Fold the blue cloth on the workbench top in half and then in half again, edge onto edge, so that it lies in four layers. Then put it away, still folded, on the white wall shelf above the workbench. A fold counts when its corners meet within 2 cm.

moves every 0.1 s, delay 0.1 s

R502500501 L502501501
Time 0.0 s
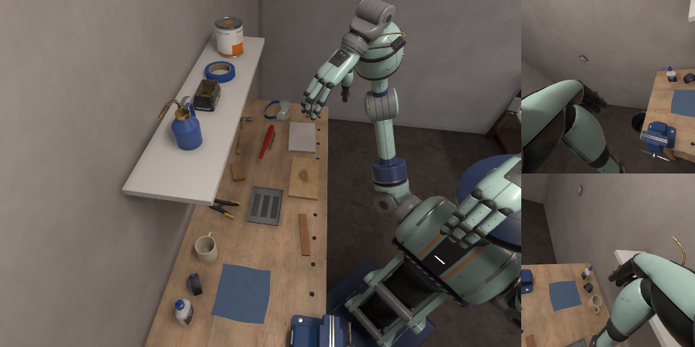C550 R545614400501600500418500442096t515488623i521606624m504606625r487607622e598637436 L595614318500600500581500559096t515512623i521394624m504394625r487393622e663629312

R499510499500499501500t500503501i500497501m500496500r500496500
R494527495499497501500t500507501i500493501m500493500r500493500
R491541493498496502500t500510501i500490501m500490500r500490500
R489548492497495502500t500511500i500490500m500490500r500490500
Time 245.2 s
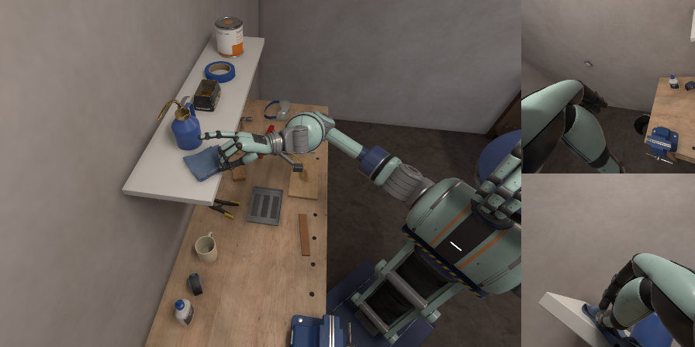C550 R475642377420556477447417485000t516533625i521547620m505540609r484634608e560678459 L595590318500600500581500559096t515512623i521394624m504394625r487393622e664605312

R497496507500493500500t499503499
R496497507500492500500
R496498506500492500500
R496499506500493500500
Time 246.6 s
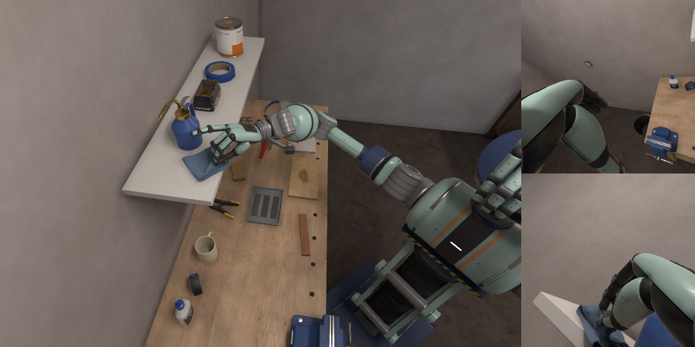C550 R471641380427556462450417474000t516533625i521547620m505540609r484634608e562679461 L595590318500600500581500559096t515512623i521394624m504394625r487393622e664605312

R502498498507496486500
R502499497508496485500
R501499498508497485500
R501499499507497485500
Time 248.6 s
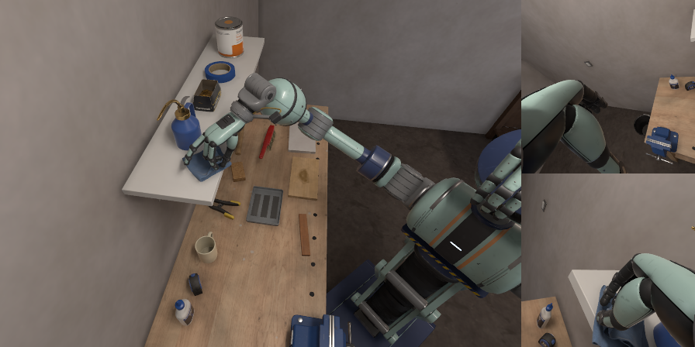C550 R473644378483597481419475447000t516534625i520559624m505539608r486619617e551658439 L595590318500600500581500559096t515512623i521394624m504394625r487393622e664605312

Ri500516502
Ri501517501
Ri501517500
Ri501517499
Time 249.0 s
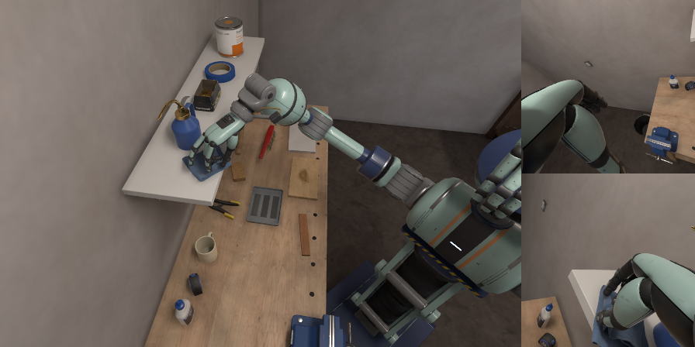C550 R473644378483597481419475448011t516534625i520582628m505539608r487611620e551658439 L595590318500600500581500559096t515512623i521394624m504394625r487393622e664605312

Ri500517497
Ri500514497
Ri500510498
hold
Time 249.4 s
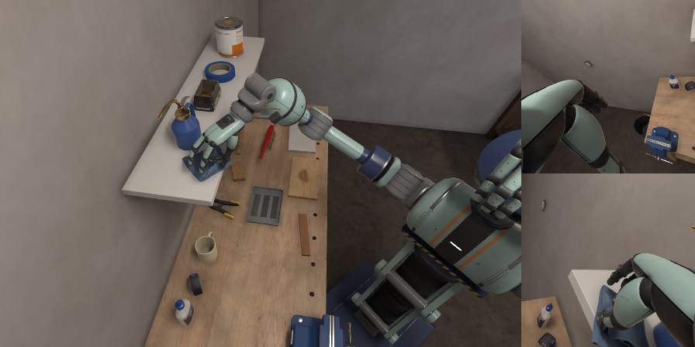C550 R473644378483597481419475448021t516534625i521602625m505539608r487611620e551658439 L595590318500600500581500559096t515512623i521394624m504394625r487393622e664605312

Ri501505498
R503499501i501505498
hold
hold
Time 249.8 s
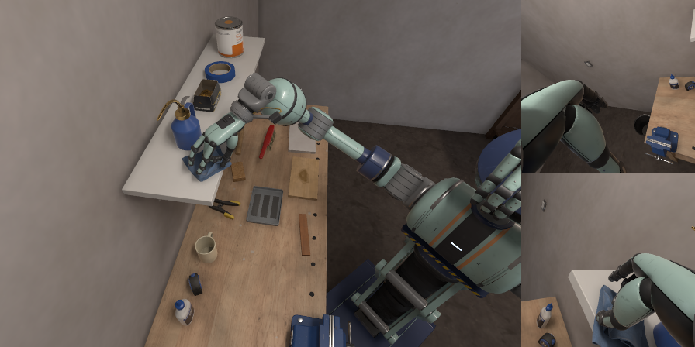C550 R473644378483597481419475447024t516534625i522607624m505539608r487611620e551658439 L595590318500600500581500559096t515512623i521394624m504394625r487393622e664605312

Ri500503499
hold
hold
Ri500497501r498514493
Ri500494502r498515493
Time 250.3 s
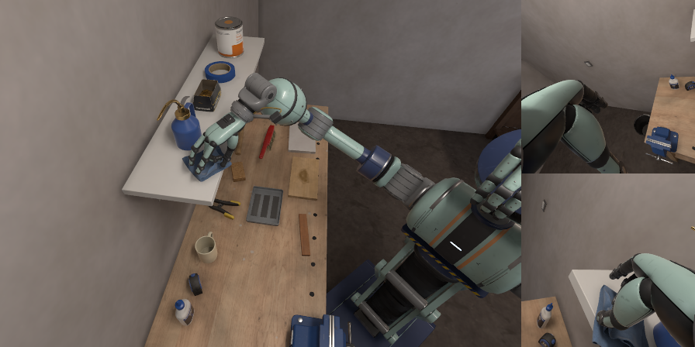C550 R473644378483597481419475448025t516534625i522609623m505539608r487615619e551658439 L595590318500600500581500559096t515512623i521394624m504394625r487393622e664605312

Ri500493502r498515492
Ri500493502r498512493
Ri500493502r499509494
Ri500494501r499506496
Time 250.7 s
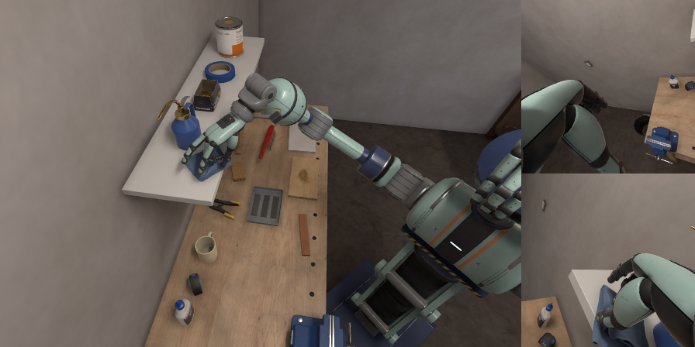C550 R473644378483597481419475448020t515534625i522600626m505539608r484633608e551658439 L595590318500600500581500559096t515512623i521394624m504394625r487393622e664605312

hold
Ri500497500r500501499
Ri500496500
Ri500496500
Ri499496500
Ri499496500
R502500500501499500500i500496499
R503501500505494497500i500497499
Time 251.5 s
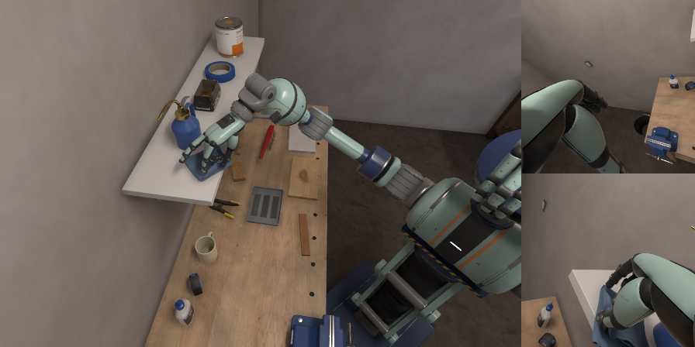C550 R473644378483597481419475447015t515534625i521589626m505539608r484636606e551658439 L595590318500600500581500559096t515512623i521394624m504394625r487393622e664605312

R504502499509489495500
R504502499511491494500
R503503499511496494500
R502502500508501494500
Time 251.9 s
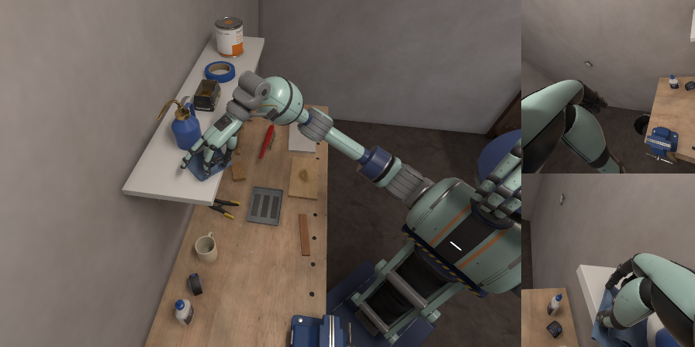C550 R474645378491599492424488436014t516534625i521587625m505539608r484636606e549653431 L595590318500600500581500559096t515512623i521394624m504394625r487393622e664605312

R502502501506505494500
R501501503504510495500
R501501502503513495500
R502501502503510495500
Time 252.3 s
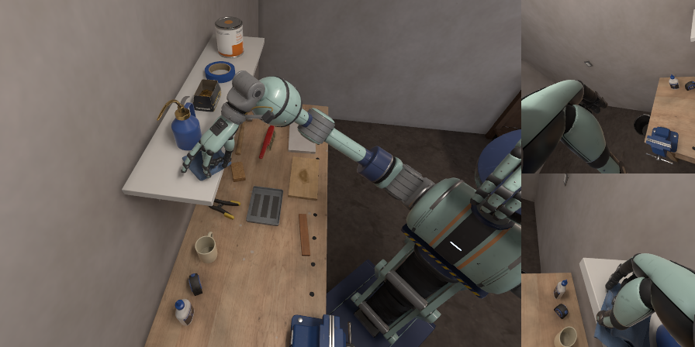C550 R474646379499600500418499443014t516534625i521587625m505539608r484636606e549650426 L595590318500600500581500559096t515512623i521394624m504394625r487393622e664605312

R503501500504506494500
hold
hold
R502500502500500500500
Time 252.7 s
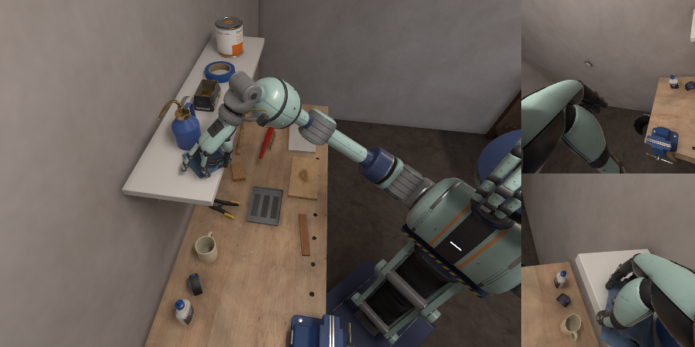C550 R474646379506600504414507450014t515534625i521587625m505539608r484636606e549647422 L595590318500600500581500559096t515512623i521394624m504394625r487393622e664605312

Ri500499501
hold
hold
R503500500498498503500i500499500
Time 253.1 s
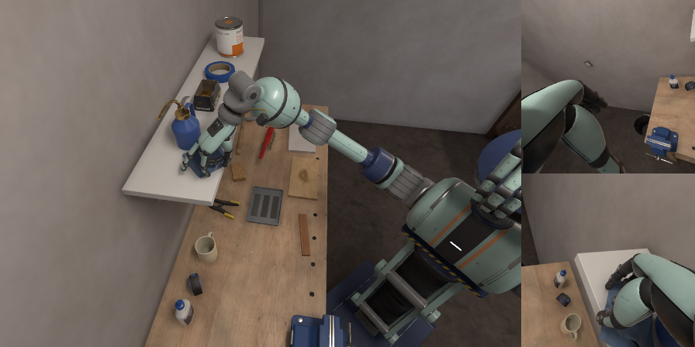C550 R474646379506600504414507450014t515534625i521587626m505539608r484636606e549647422 L595590318500600500581500559096t515512623i521394624m504394625r487393622e664605312

R503499500495496509500i501499499
R503497502491497511500i500500499
R503496504489499511500
R503495503489501510500e500512513
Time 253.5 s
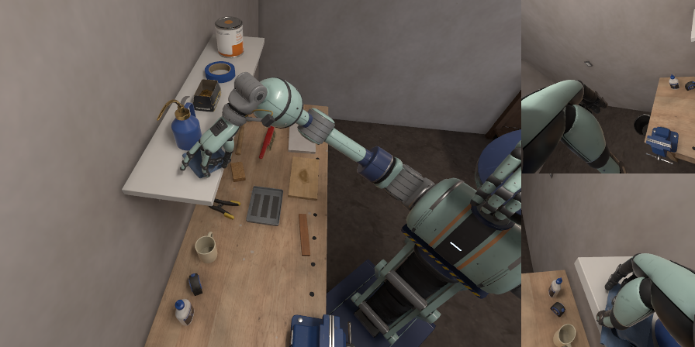C550 R474645379494600495415493447013t515534625i521586625m505539608r484636606e549653432 L595590318500600500581499559096t515512623i521394624m504394625r487393622e664605312

R503496502490502509500e500511511
R503497501493501506500e499507504
hold
R501499500499500501500
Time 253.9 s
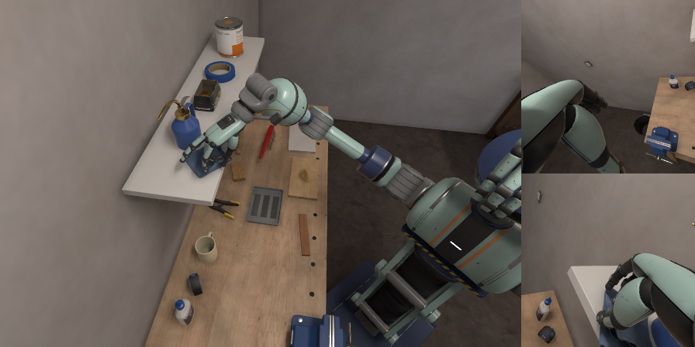C550 R474644379483597484416477450013t515534625i521586625m505539608r484636606e551657439 L595590318500600500581500559096t515512623i521394624m504394625r487393622e664605312

hold
hold
Ri500501501r502486510
Ri500505501r503486510
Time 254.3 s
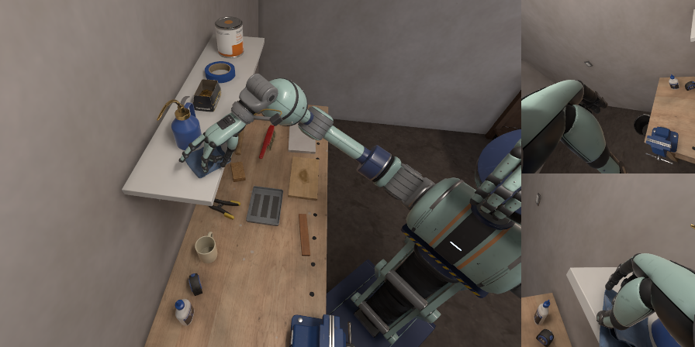C550 R473644379482597484416477451013t515534625i521586625m505539608r484635607e551657439 L595590318500600500581499559096t515512623i521394624m504394625r487393622e664605312

Ri500506501r502485509
Ri500507500r501487506
Ri500507500r501489504
Ri500507499r501492503
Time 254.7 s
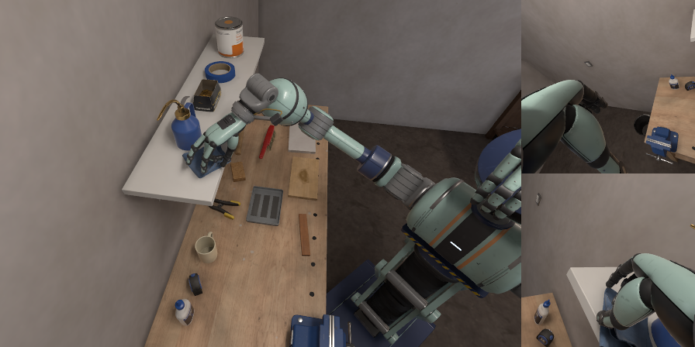C550 R473644379483597484416477451017t515534625i521594626m505539608r487615619e551657439 L595590318500600500581500559096t515512623i521394624m504394625r487393622e664604312

Ri500507499
Ri500507499
Ri500506499
Ri500505498
hold
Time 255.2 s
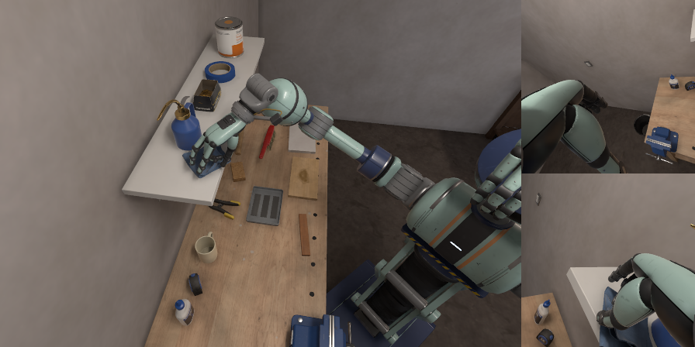C550 R473644379483597484416477451023t515534625i521605624m505539608r487609621e551657439 L595590318500600500581500559096t515512623i521394624m504394625r487393622e664604312

hold
R504501500498501505500
R507502499496503511500
R508504499495503513500
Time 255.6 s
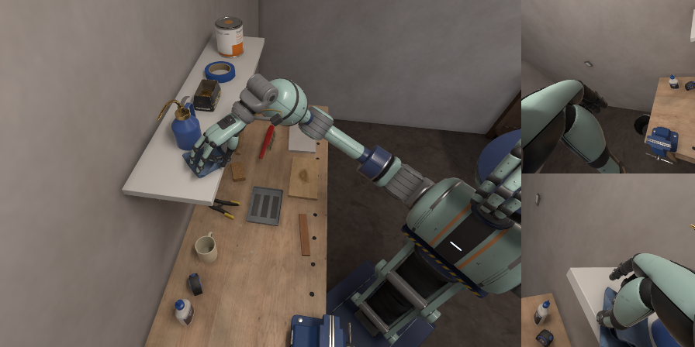C550 R473645378478596483417472452024t515534625i521608623m505539608r487609621e552661443 L595590318500600500581499559096t515512623i521394624m504394625r487393622e664604312

R508505499495503512500
R507505499496503510500
R506504499497503508500
R504503499
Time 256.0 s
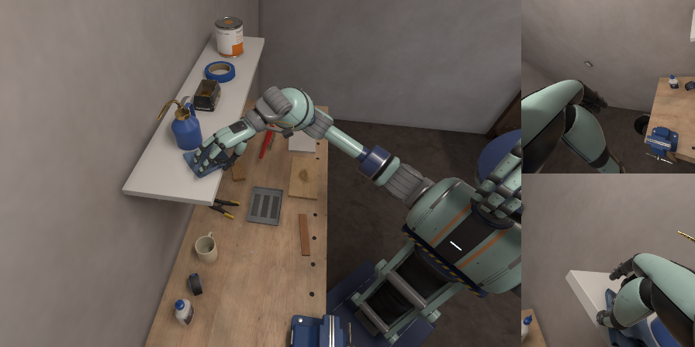C550 R475646378461590479421456458024t515535625i521608623m505539608r487609621e555667450 L595590318500600500581500559096t515512623i521394624m504394625r487393622e664605312

hold
hold
hold
Rt499494499
Rt500481500
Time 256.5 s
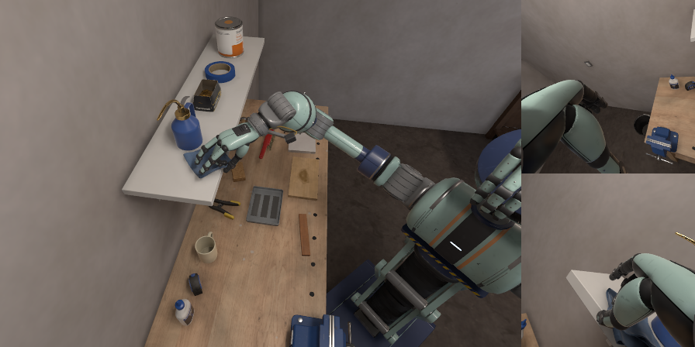C550 R475647377460589479421454459024t515534625i521608623m505539608r487609621e555668450 L595590318500600500581500559096t515512623i521394624m504394625r487393622e664605312

Rt500466501
R502499500500500501500t501468501
Rt500476499
R502499501t500484497
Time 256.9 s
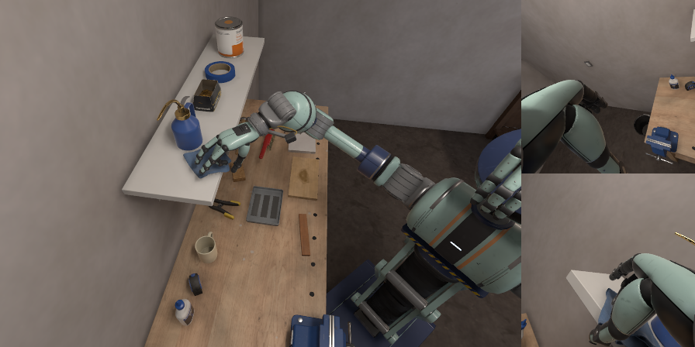C550 R476647377459589479421454459059t516500626i521608623m505539608r487609621e555668450 L595590318500600500581500559096t515512623i521394624m504394625r487393622e664605312

hold
hold
hold
R502490502500502500500
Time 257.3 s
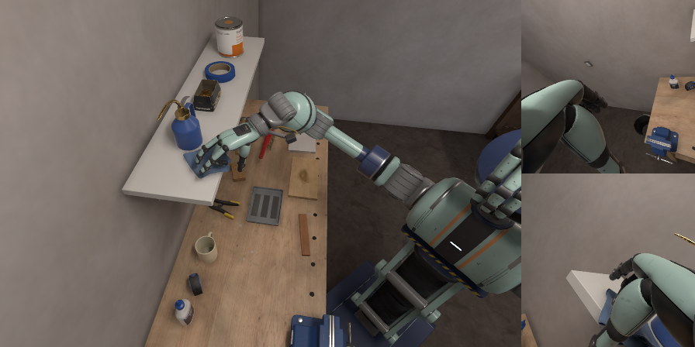C550 R476647377459589479421454459070t516488623i521608623m505539608r487609621e555668450 L595590318500600500581500559096t515512623i521394624m504394625r487393622e664605312

R502482503500506499500
R502484502498512499500
R502492502498516499500
R502497503498519499500
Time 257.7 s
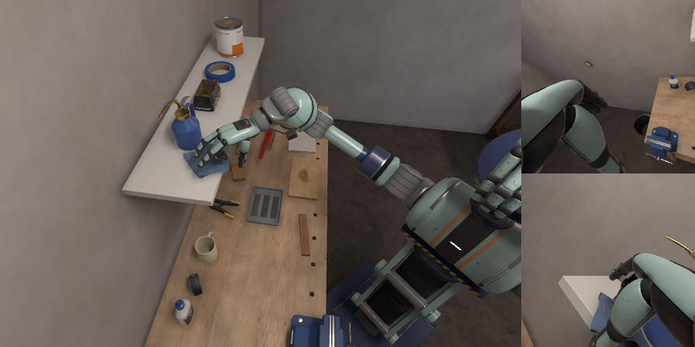C550 R476642378458589482416454470071t516488623i521608623m505539608r487609621e554664447 L595590318500600500581500559096t515512623i521394624m504394625r487393622e664605312

R501499503497519498500
R501500503497520498500e493486481
R500500503498519498500
R499500502498519497500
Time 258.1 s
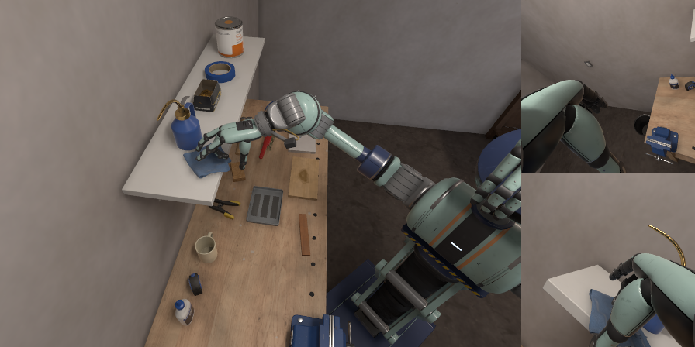C550 R475642379456590491410456495071t516488623i521608623m505539608r487609621e553660443 L595590318500600500581500559096t515512623i521394624m504394625r487393622e664605312

R497503502498517495500
R498502501499511496500
hold
hold
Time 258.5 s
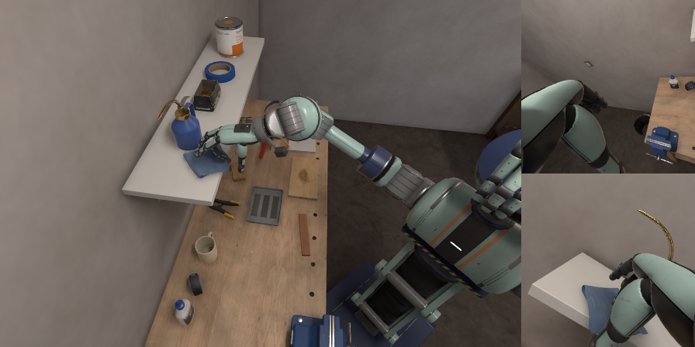C550 R474643380460592498409461514071t516488623i521608623m505539608r487609621e551657438 L595590318500600500581500559096t515512623i521394624m504394625r487393622e664604312

hold
hold
hold
Ri500497501m500512509r500497501
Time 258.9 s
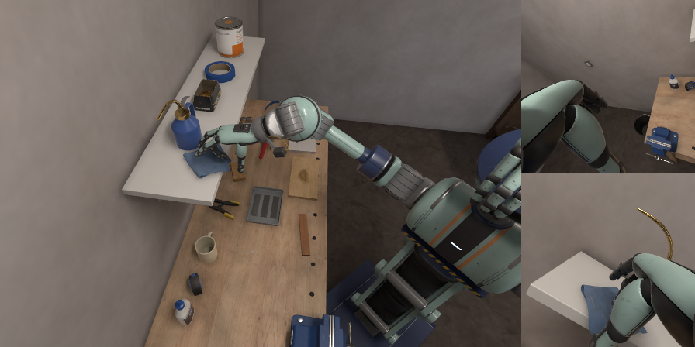C550 R474643380460592498409461514071t516488623i521608623m505539608r487609621e551657438 L595590318500600500581500559096t515512623i521394624m504394625r487393622e664604312

hold
Ri500497501m500513509r500498500
Ri500498501m500514508
Rm500514507
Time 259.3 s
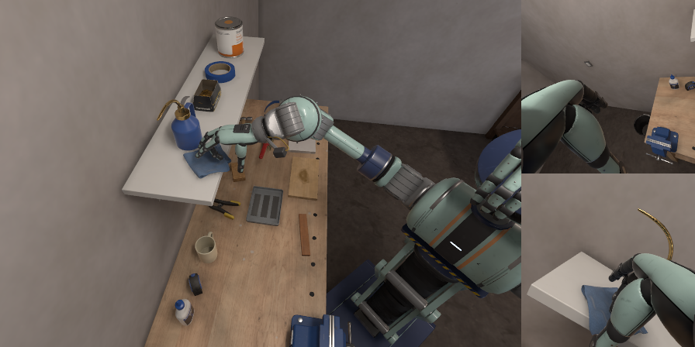C550 R474643380460592498409461514076t516488623i521605624m505552618r488607622e551657438 L595590318500600500581500559096t515512623i521394624m504394625r487393622e664604312

Ri500500501m500515506
Ri500501500m499516505
Rm499516504
Rm499516503
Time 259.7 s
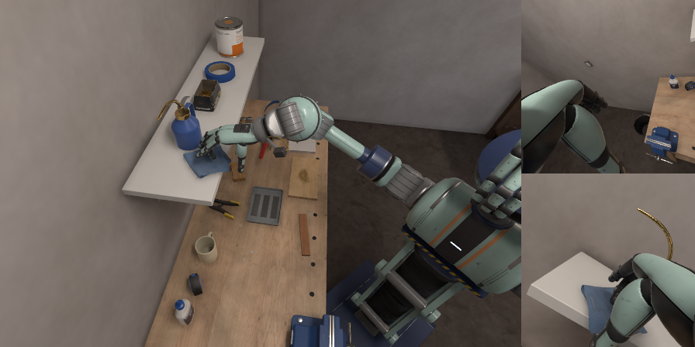C550 R474643380460592498409461514086t516488623i521605624m505573627r487607621e551657438 L595590318500600500581500559096t515512623i521394624m504394625r487393622e664604312

Rm500516501
Rm500515500
Rm500513499
R502500501m500513498
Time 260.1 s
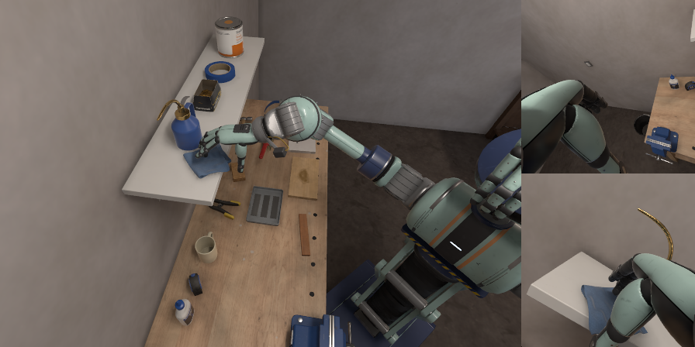C550 R474643380460592498409461514096t516488623i521605624m504593628r487607621e551657438 L595590318500600500581500559096t515512623i521394624m504394625r487393622e664604312

R502506501500500499500m500511497
R501512501500500498500
R501514501499500498500
R501513501499500498500
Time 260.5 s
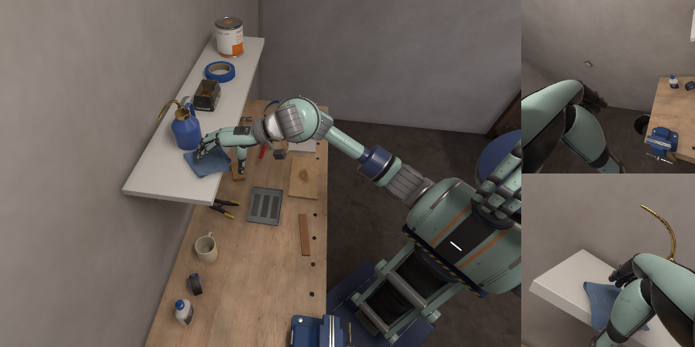C550 R474646380462592498408462514096t516488623i521606624m504605625r487607621e551659439 L595590318500600500581500559096t515512623i521394624m504394625r487393622e664605312

R501511501
R502509500
R502506500
R502505501
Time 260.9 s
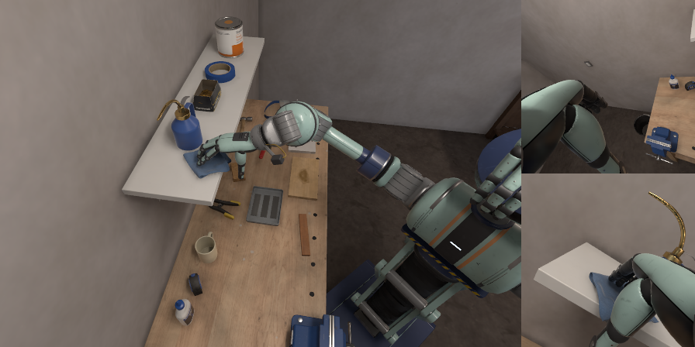C550 R474651380463593497408464515096t516488623i521606624m504606625r487607621e551661440 L595590318500600500581500559096t515512623i521394624m504394625r487393622e664605312

R501503501
R501502501
hold
hold
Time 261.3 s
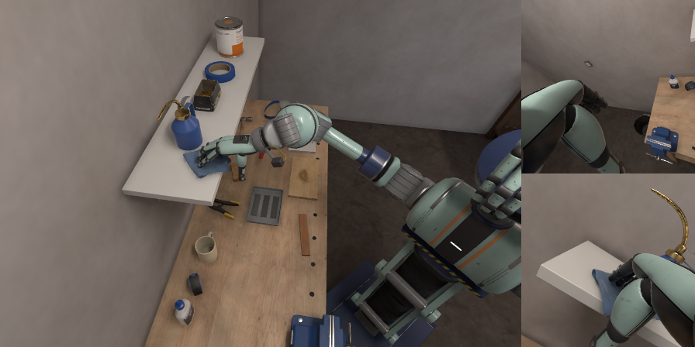C550 R474652380463593497408463515096t516488623i521606624m504607625r487607621e551661441 L595590318500600500581500559096t515512623i521394624m504394625r487393622e664604312

hold
R501502501
R502503501500499499500
R503503502500493499500
R505503502500488500500
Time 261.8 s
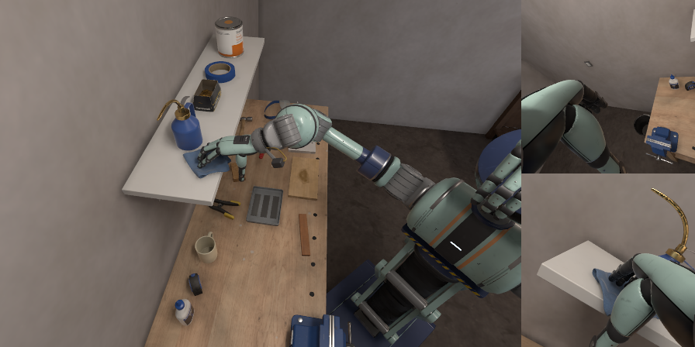C550 R474653380463593497408463513096t516488623i521606624m504608625r487607621e551662442 L595590318500600500581500559096t515512623i521394624m504394625r487393622e664604312

R505502503500485500500m500498501
R505502502500484499500
R504501502501483499500
R504501501501483499500
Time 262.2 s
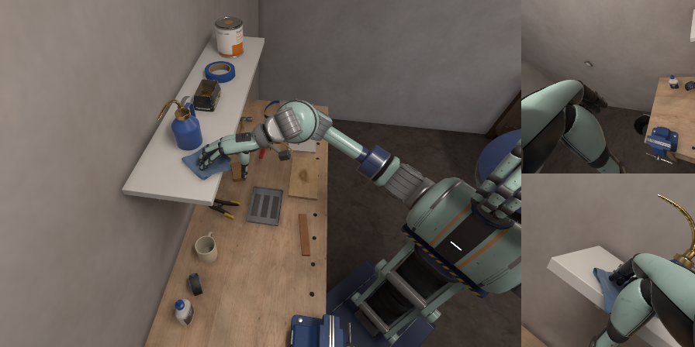C550 R476653380463592489408463494096t515488623i521607624m504609624r487607621e553666447 L595590318500600500581500559096t515512623i521394624m504394625r487393622e664605312

R504501501500484499500e500502501
R503502502500485499500
R502501502500490499500
hold
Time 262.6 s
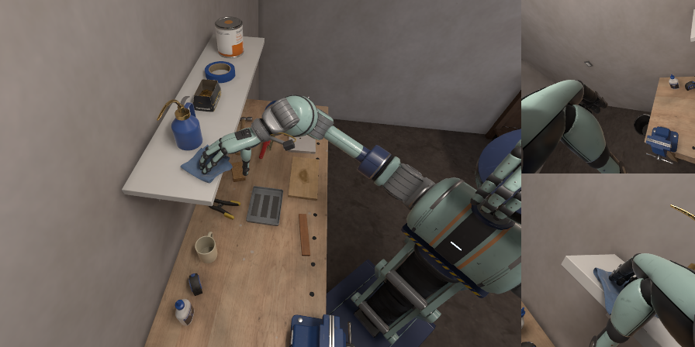C550 R477653380466592482411462474096t515488623i521607624m503609625r487607621e555668451 L595590318500600500581500559096t515512623i521394624m504394625r487393622e664604311

hold
hold
R502502501500494499500
R502502502501487499500
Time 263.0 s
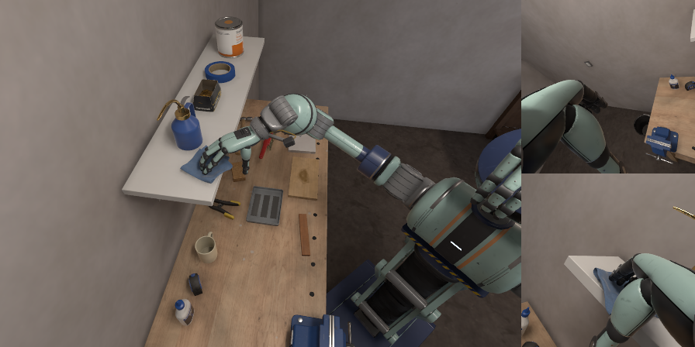C550 R477653380467592482412462472096t515488623i521607624m503609625r487607621e555669451 L595590318500600500581500559096t515512623i521394624m504394625r487393622e664604311

R501502503501484499500
R501502502501484499500
R501502501501484499500
R500502500501484499500
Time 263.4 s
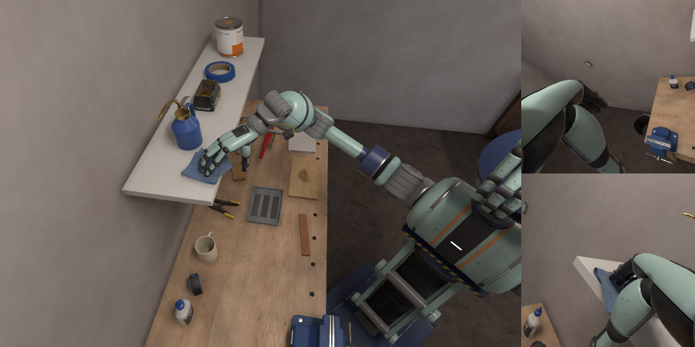C550 R478653381471592476420462453096t515488623i521607624m503609625r487607621e556670452 L595590318500600500581500559096t515512623i521394624m504394625r487393622e664604311

R499502499501484499500
R499502499501485499500
R500502500500490499500
R501502501500495499500
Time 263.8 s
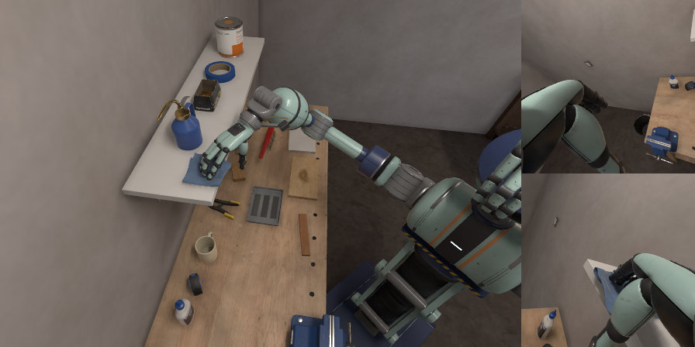C550 R477653380476593470432462437096t515488623i521607624m503609625r487607621e555670451 L595590318500600500581500559096t515512623i521394624m504394625r487393622e664604311

hold
hold
R502502499501497499500
R501502499501494499500
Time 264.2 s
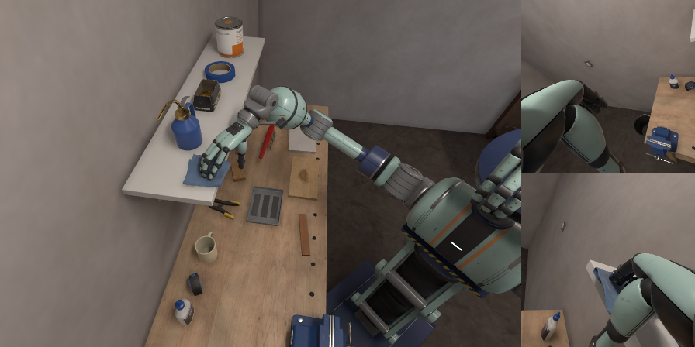C550 R477653380477592469433462436096t515488623i521607624m503609625r487607621e555670451 L595590318500600500581500559096t515512623i521394624m504394625r487393622e664604311

R501502500501493499500
R501501500501493499500
R501497500501495500500
R502492500500499501500
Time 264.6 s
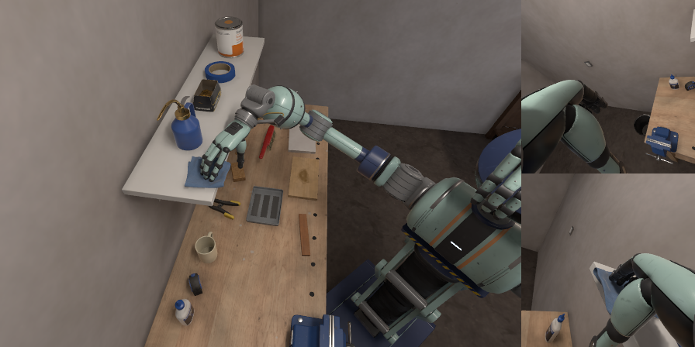C550 R477653380480592467439462430096t515488623i521607624m503609625r487607621e554669449 L595590318500600500581500559096t515512623i521394624m504394625r487393622e664604311

R505487498496504504500
R508485496493508507500e503500503
R510490496493512509500
R510496495495515509500
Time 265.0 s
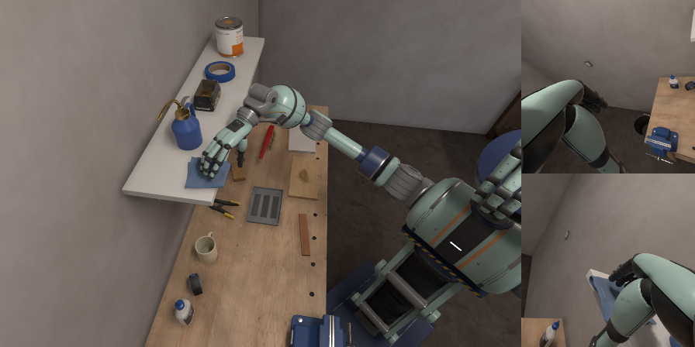C550 R478648379471589464437454437096t515488623i521606624m504607625r487607621e557671453 L594590318500600500581499559096t515512623i521394624m504394625r487393622e664605312

R510500492496517508500
R510501490497517508500
R510501490497518508500
R509501491497518508500
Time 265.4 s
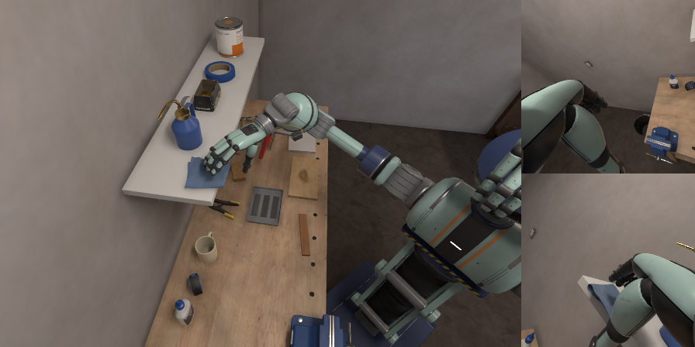C550 R481648375452582469430443456096t515488623i521606624m504607625r487607621e559674456 L595590318500600500581500559096t515512623i521394624m504394625r487393622e664605312

R510501492497517509500
R510501492497517509500
R510500492497518508500
R509501491497518508500
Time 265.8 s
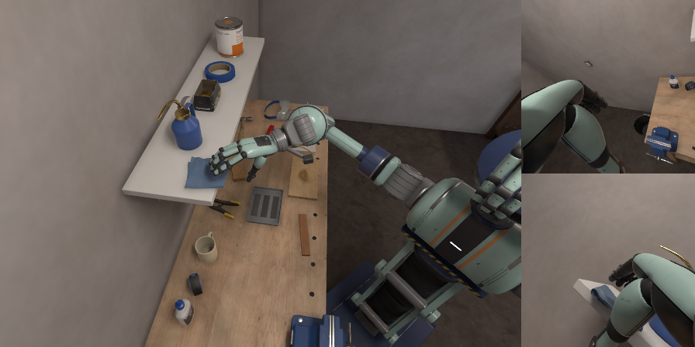C550 R483649372436574480429433477096t515488623i521606624m504607625r487607621e557673455 L595590318500600500581500559096t515512623i521394624m504394625r487393622e664605312

R508501489497518508500
R507501490497517508500
R505501491499518506500e481485468
R503501492500519504500e481481463
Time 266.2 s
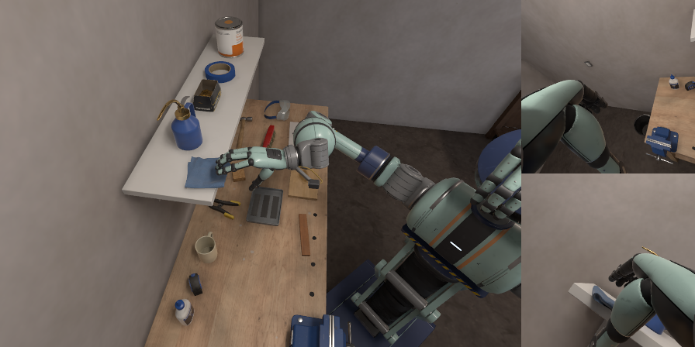C550 R486649369425566495434425497096t515488623i521606624m504607625r487607621e552669447 L595590318500600500581500559096t515512623i521394624m504394625r487393622e664605312

R501500492501520503500
R499501492501520503500
R498503492501520502500
R498502493501519502500
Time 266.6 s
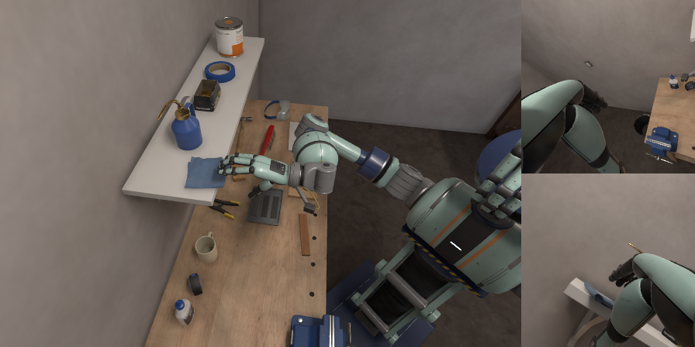C550 R485649366424562517439422515096t515488623i521606624m504607625r487607621e546663433 L595590318500600500581500559096t515512623i521394624m504394625r487393622e664605312

R499501495501515502500
R500501496500511502500e493490469
R500501497500509501500e498482473
R501500496500509501500e506467474
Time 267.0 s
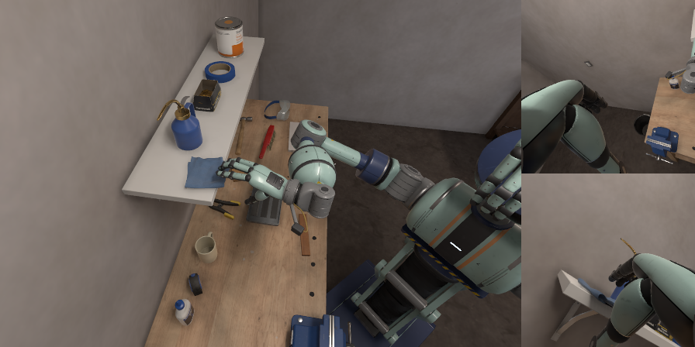C550 R484651364427560533446420526096t515488623i521606624m504607625r487607621e544657423 L594590318501600500581499559096t515512623i521394624m504394625r487393622e664604312

R500500496501510501500e514453470
R500500496501513502500e519449461
R499499496500515502500e519454451
R498501495500517502500e517464441
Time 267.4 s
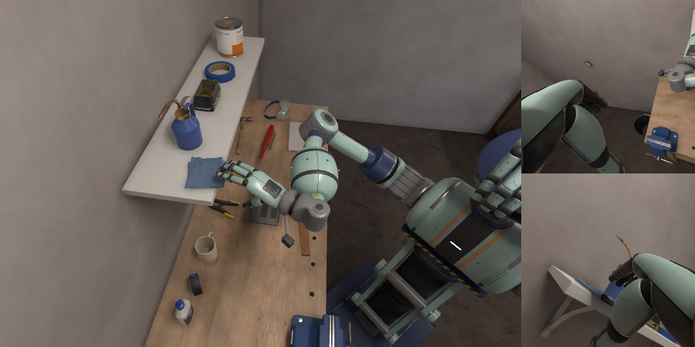C550 R483651362432558545452419534096t515488623i521606624m504607625r487607621e552638412 L595590318500600500581500559096t515512623i521394624m504394625r487393622e664604312

R497501495500517502500e515474437
R500500497500512501500e507490453
hold
R502500502
